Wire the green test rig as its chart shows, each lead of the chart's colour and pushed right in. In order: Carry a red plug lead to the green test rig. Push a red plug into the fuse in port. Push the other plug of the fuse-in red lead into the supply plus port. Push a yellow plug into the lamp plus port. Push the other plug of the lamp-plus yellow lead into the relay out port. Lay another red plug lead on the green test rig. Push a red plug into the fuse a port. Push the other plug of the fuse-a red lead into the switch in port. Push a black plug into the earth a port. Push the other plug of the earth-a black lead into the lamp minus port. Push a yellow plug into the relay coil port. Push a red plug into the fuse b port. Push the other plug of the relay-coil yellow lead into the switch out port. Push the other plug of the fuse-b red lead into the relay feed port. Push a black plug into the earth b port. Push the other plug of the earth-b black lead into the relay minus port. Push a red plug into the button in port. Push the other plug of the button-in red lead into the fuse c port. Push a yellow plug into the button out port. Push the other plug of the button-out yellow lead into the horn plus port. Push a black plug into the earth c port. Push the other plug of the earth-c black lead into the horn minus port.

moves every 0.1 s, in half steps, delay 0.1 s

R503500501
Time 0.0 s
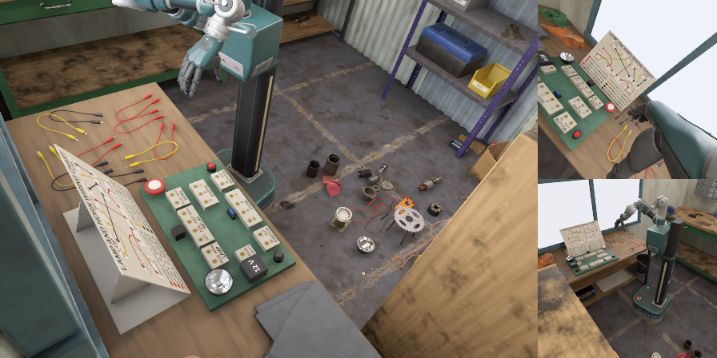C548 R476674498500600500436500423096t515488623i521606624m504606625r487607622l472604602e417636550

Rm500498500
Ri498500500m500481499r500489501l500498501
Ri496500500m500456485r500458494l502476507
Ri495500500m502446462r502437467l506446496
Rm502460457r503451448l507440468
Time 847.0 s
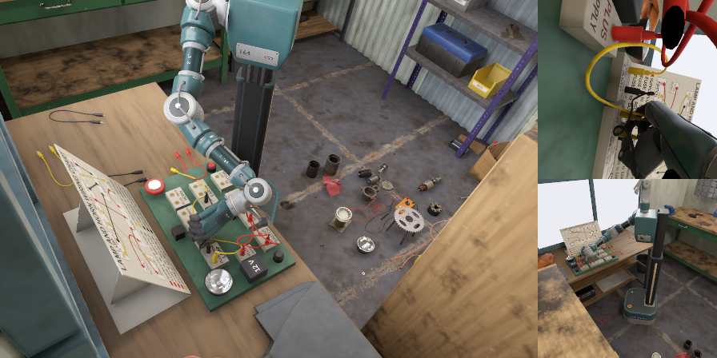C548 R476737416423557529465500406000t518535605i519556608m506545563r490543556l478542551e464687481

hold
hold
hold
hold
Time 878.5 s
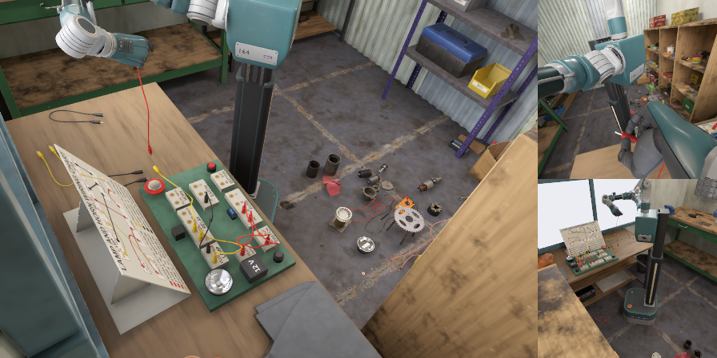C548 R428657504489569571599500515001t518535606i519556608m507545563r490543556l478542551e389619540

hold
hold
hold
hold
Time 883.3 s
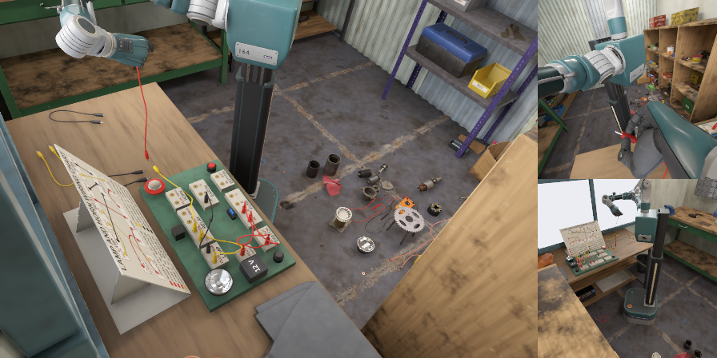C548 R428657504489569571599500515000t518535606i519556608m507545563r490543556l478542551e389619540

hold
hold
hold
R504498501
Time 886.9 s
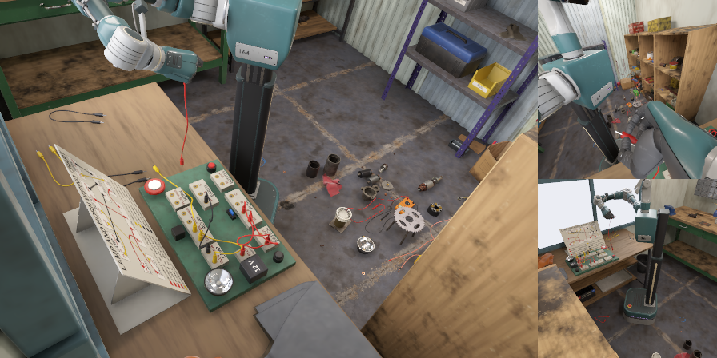C548 R464651485500570572600500501001t518535606i519556608m507545563r490543556l478542551e397616516

hold
hold
hold
hold
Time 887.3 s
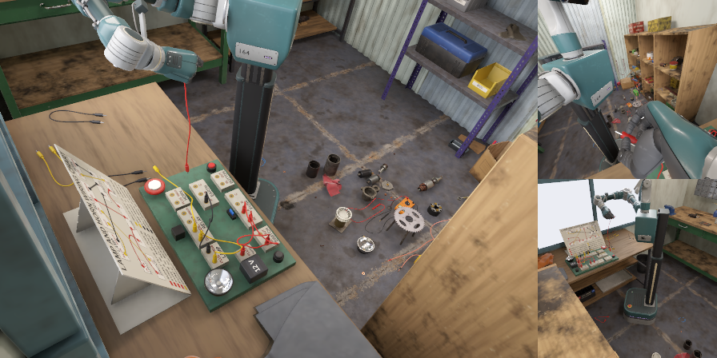C548 R464651485500570572600500501001t518535606i519556608m507545563r490543556l478542551e397616516

hold
hold
hold
hold
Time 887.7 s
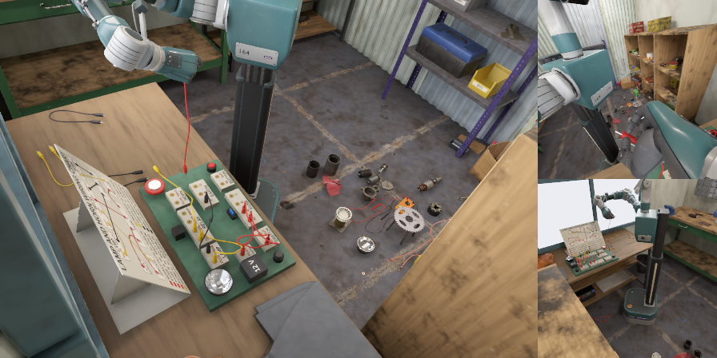C548 R464651485500570572600500501001t518535606i519556608m507545563r490543556l478542551e397616516

hold
hold
hold
hold
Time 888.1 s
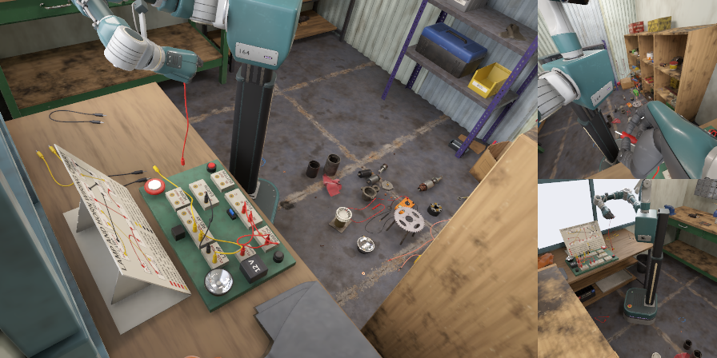C548 R464651485500570572600500501001t518535606i519556608m507545563r490543556l478542551e397616516

hold
hold
hold
hold
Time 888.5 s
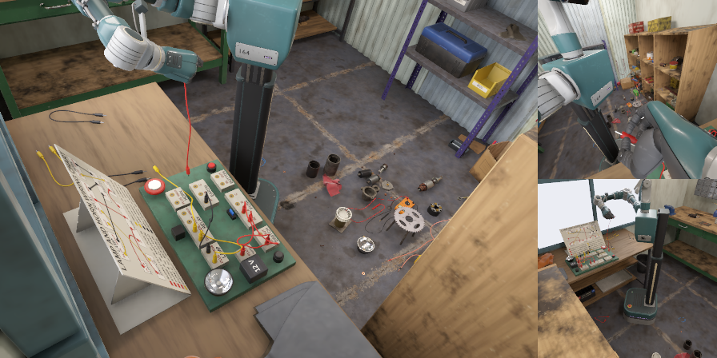C548 R464651485500570572600500501001t518535606i519556608m507545563r490543556l478542551e397616516

hold
hold
hold
hold
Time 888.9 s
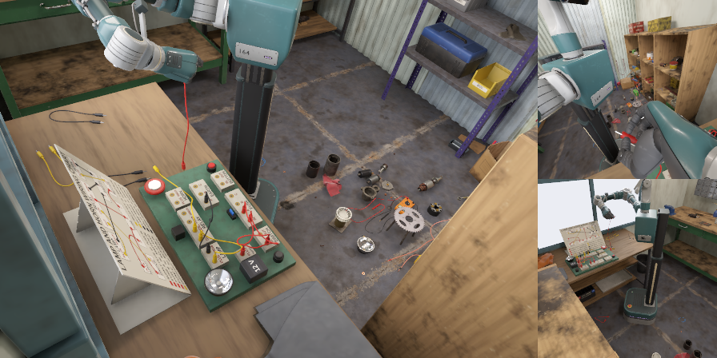C548 R464651485500570572600500501001t518535606i519556608m507545563r490543556l478542551e397616516

hold
hold
hold
hold
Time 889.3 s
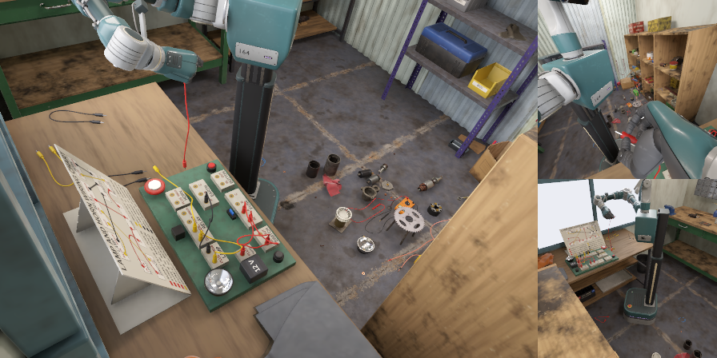C548 R464651485500570572600500501001t518535606i519556608m507545563r490543556l478542551e397616516

hold
hold
hold
hold
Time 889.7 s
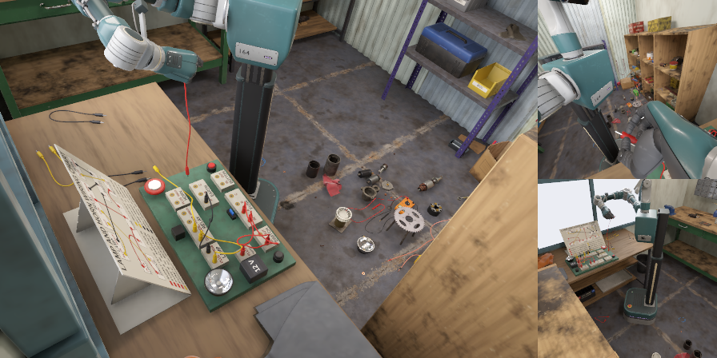C548 R464651485500570572600500501001t518535606i519556608m507545563r490543556l478542551e397616516

hold
hold
hold
hold
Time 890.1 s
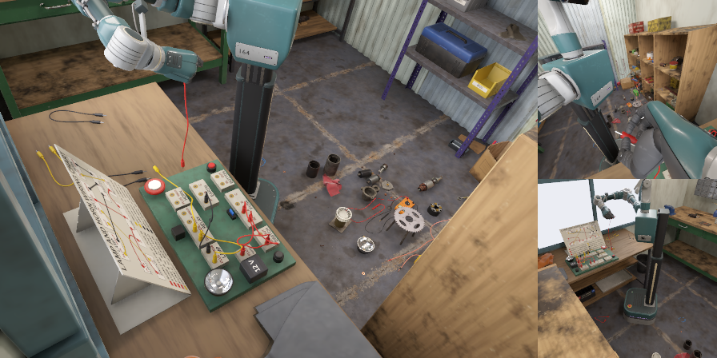C548 R464651485500570572600500501001t518535606i519556608m507545563r490543556l478542551e397616516

hold
hold
hold
hold
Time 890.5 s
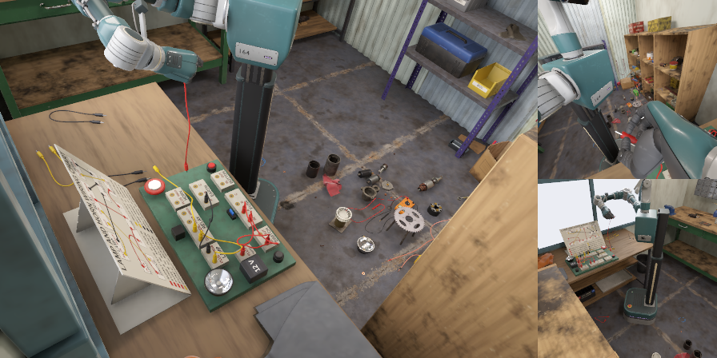C548 R464651485500570572600500501001t518535606i519556608m507545563r490543556l478542551e397616516

hold
hold
hold
hold
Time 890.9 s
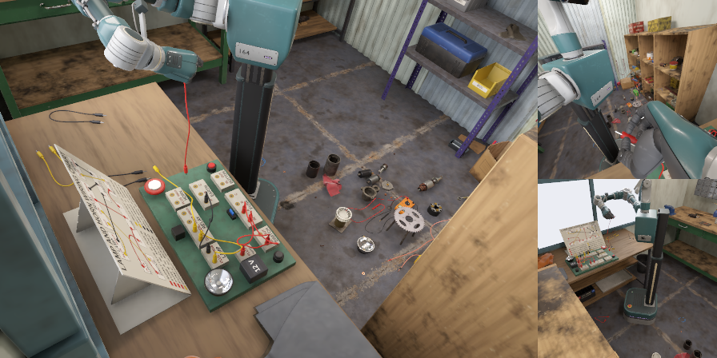C548 R464651485500570572600500501001t518535606i519556608m507545563r490543556l478542551e397616516

hold
hold
hold
hold
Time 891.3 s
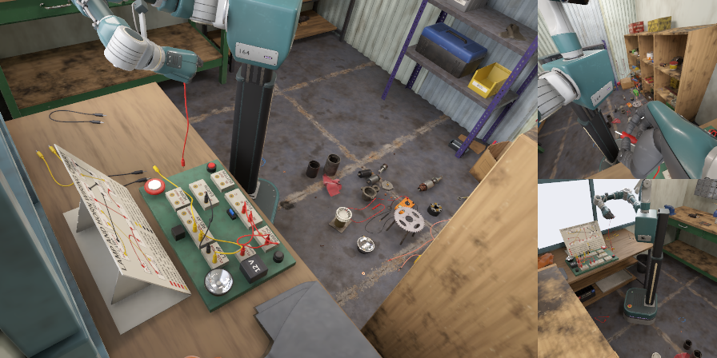C548 R464651485500570572600500501001t518535606i519556608m507545563r490543556l478542551e397616516

hold
hold
hold
hold
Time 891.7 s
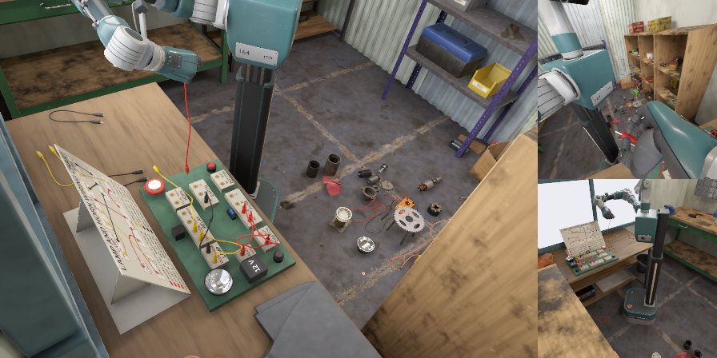C548 R464651485500570572600500501001t518535606i519556608m507545563r490543556l478542551e397616516

hold
hold
hold
hold
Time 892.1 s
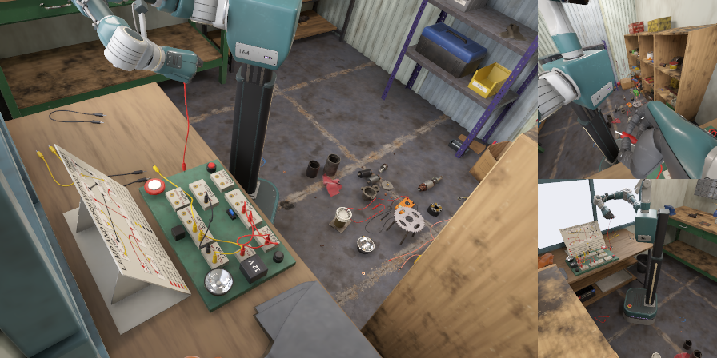C548 R464651485500570572600500501001t518535606i519556608m507545563r490543556l478542551e397616516

hold
hold
hold
hold
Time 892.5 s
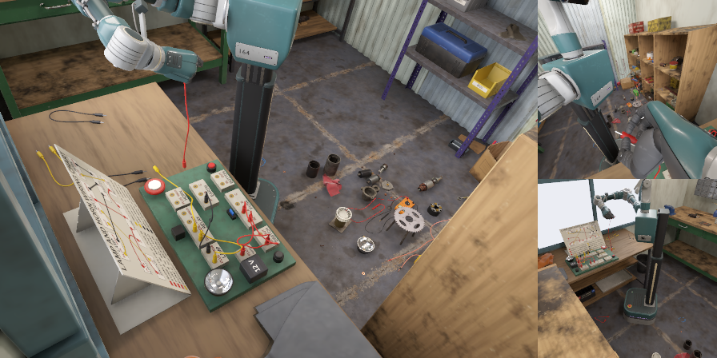C548 R464651485500570572600500501001t518535606i519556608m507545563r490543556l478542551e397616516

hold
hold
hold
hold
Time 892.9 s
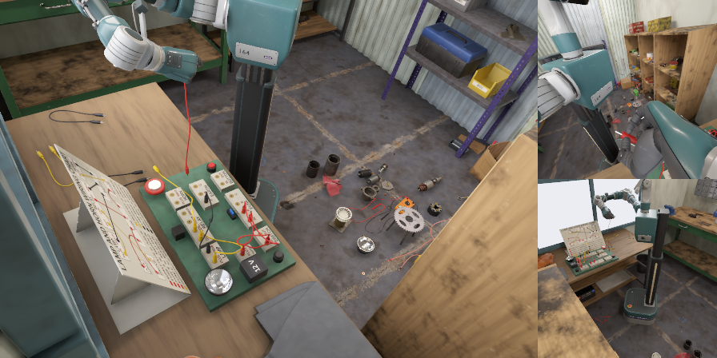C548 R464651485500570572600500501001t518535606i519556608m507545563r490543556l478542551e397616516

hold
hold
hold
hold
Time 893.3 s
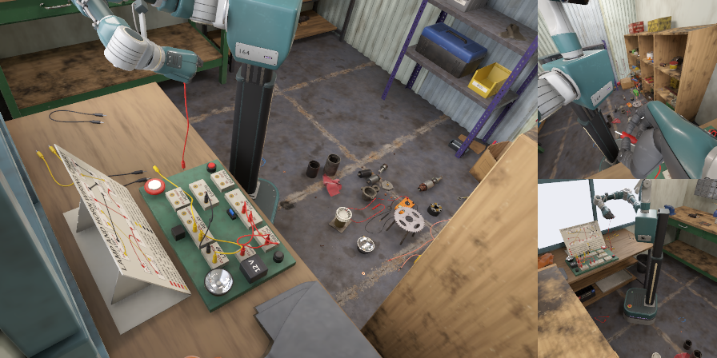C548 R464651485500570572600500501001t518535606i519556608m507545563r490543556l478542551e397616516

hold
hold
hold
hold
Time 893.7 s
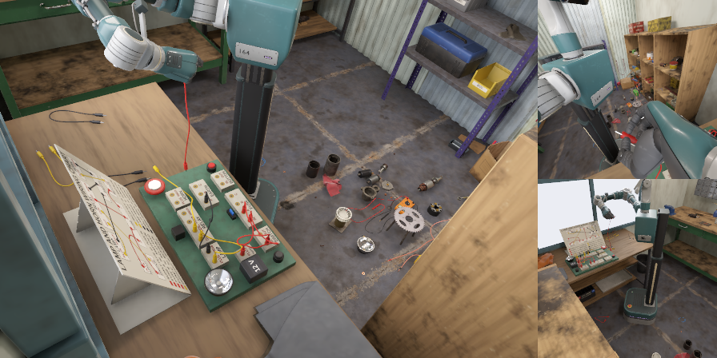C548 R464651485500570572600500501001t518535606i519556608m507545563r490543556l478542551e397616516

hold
hold
hold
hold
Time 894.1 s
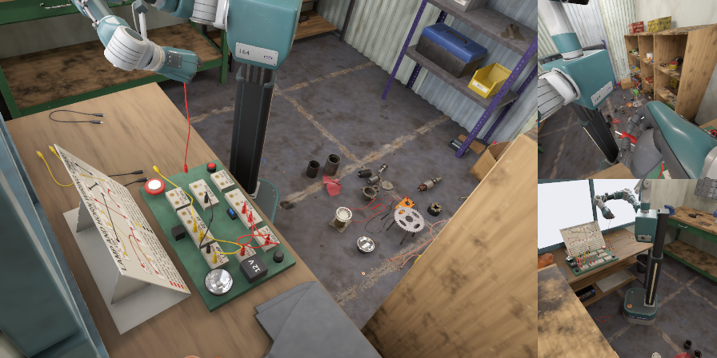C548 R464651485500570572600500501001t518535606i519556608m507545563r490543556l478542551e397616516

hold
hold
hold
hold
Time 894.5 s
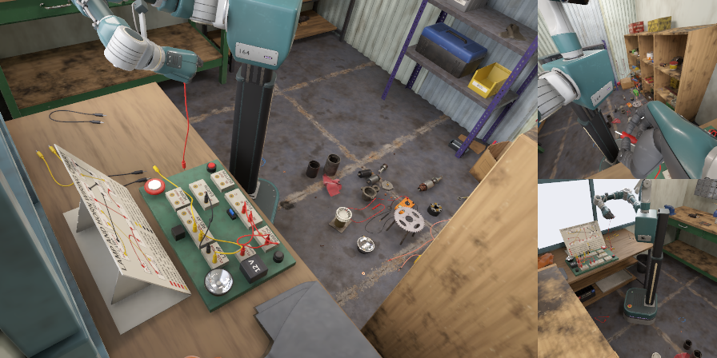C548 R464651485500570572600500501001t518535606i519556608m507545563r490543556l478542551e397616516

hold
hold
hold
hold
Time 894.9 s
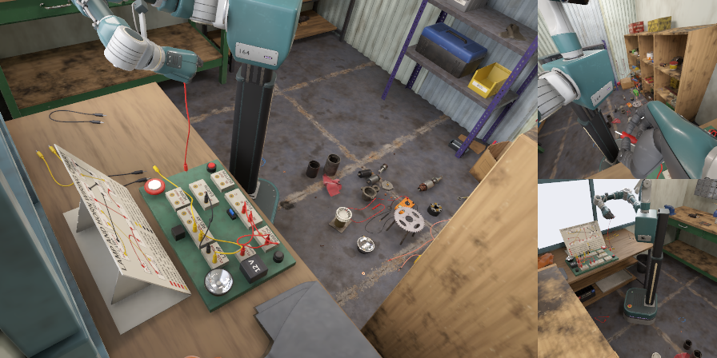C548 R464651485500570572600500501001t518535606i519556608m507545563r490543556l478542551e397616516

hold
hold
hold
hold
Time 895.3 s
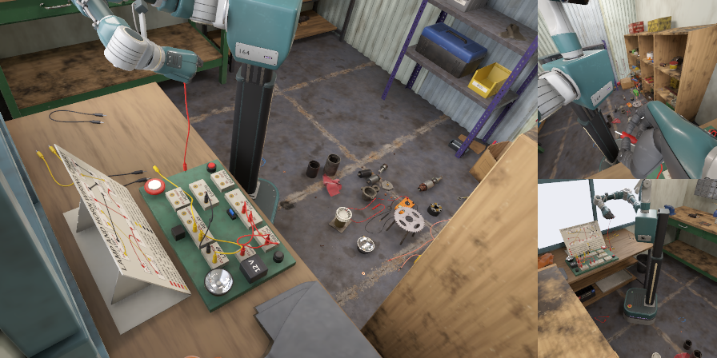C548 R464651485500570572600500501001t518535606i519556608m507545563r490543556l478542551e397616516

hold
hold
R503508501i501495497
R504520499
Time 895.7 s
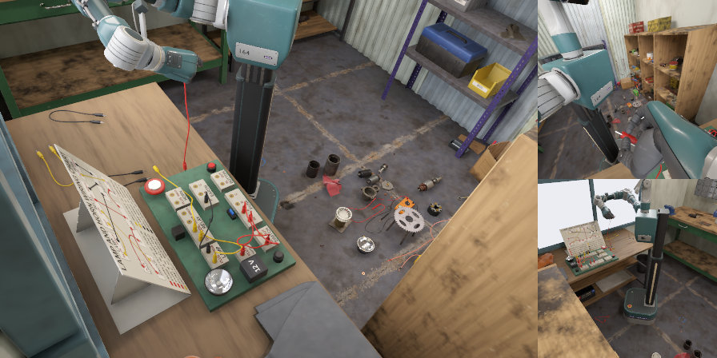C548 R464651485500570572600500501001t518535606i519556608m507545563r490543556l478542551e397616516

R507534496500502500500m500500499
R514540493498504501500
R531540492494506502500
R549538490492506501500e503526478
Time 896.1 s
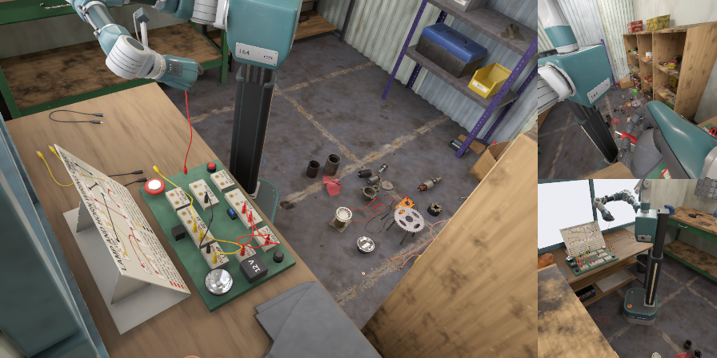C548 R465657484501570571600500499001t518535606i519556608m507545563r490543556l478542551e397618515

R558538484490508501500t501505498i501494496
R554542479487510500500t501506498i501493496e507528477
R549542481479508501500t500507497i501492495e503528484
R545540483472508503500t500509496
